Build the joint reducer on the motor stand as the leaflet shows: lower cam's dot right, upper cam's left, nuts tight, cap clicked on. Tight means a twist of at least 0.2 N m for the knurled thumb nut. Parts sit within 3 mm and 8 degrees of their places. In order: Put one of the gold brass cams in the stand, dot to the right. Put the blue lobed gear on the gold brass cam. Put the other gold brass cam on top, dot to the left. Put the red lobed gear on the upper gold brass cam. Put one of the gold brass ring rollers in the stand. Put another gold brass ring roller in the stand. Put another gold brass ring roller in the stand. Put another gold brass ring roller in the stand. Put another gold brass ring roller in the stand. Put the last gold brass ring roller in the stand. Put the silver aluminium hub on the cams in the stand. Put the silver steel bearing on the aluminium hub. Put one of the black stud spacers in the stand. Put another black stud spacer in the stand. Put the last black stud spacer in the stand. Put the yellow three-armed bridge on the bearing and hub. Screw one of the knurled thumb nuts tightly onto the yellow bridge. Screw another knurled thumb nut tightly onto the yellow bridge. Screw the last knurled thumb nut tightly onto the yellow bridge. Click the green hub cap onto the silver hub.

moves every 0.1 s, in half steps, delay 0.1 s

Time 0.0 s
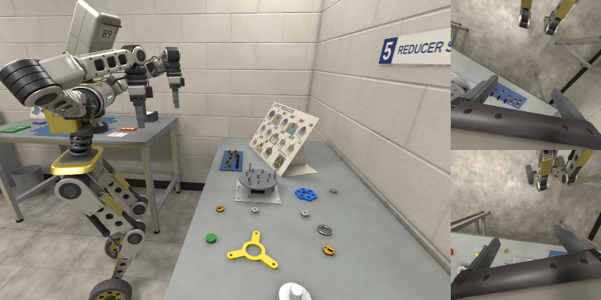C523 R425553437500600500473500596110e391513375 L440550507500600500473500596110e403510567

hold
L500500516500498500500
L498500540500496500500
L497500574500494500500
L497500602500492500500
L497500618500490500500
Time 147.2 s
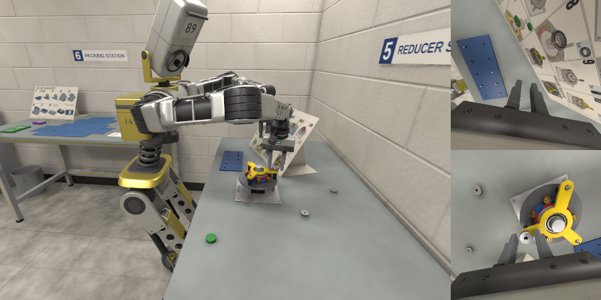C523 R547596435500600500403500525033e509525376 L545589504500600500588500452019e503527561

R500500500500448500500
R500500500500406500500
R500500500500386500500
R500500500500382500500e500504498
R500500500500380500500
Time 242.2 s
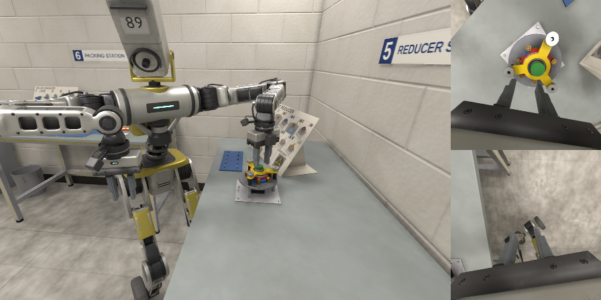C523 R430589375500600500401500483034e361529354 L532588421500600500583500556040e554529490

L503502390
L505502388e485490394
L503504392e479494402
L503502402e475498412
L503502426
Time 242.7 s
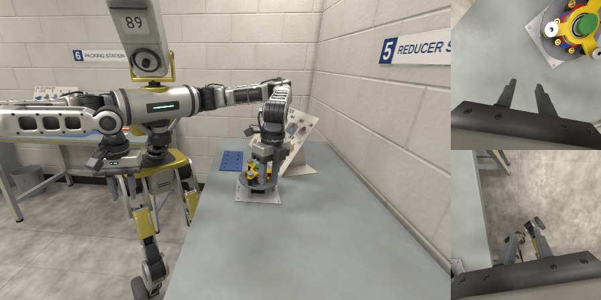C523 R430589375500600500401500483034e361529354 L532588390500600500583500556040e550528462

L503502452
L502502478
L502500494
hold
hold
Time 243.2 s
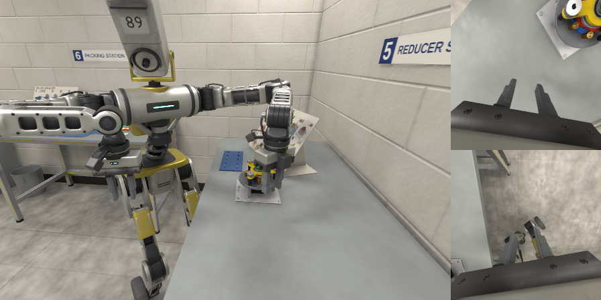C523 R430589375500600500401500483034e361529354 L533589386500600500583500556040e548528457

L500500500
hold
hold
hold
hold
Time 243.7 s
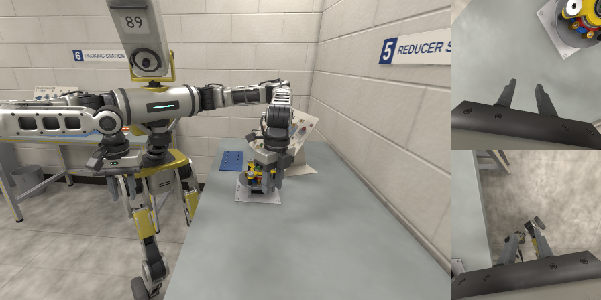C523 R430589375500600500401500483034e361529354 L533589386500600500583500556040e548528457

hold
hold
hold
hold
hold
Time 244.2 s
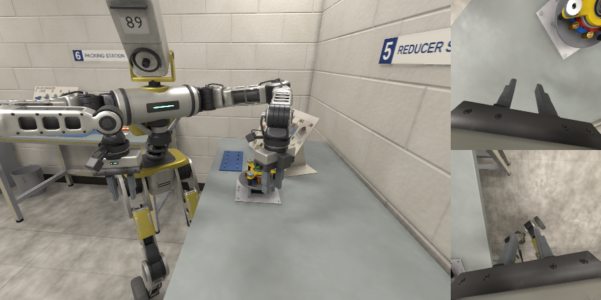C523 R430589375500600500401500483034e361529354 L533589386500600500583500556040e548528457

done
